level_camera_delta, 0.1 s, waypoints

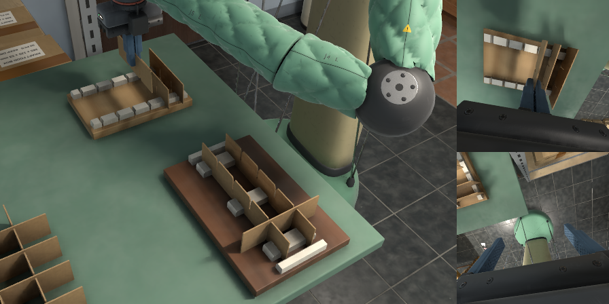R -121 457 1149, 0 100 0, -50 0 87, 110. L -153 590 862, 0 100 0, 84 0 54, 1. Camera 696, 4 70 72, 100 -6 0

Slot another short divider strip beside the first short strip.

R500500500500500500500 L505476495500499500499
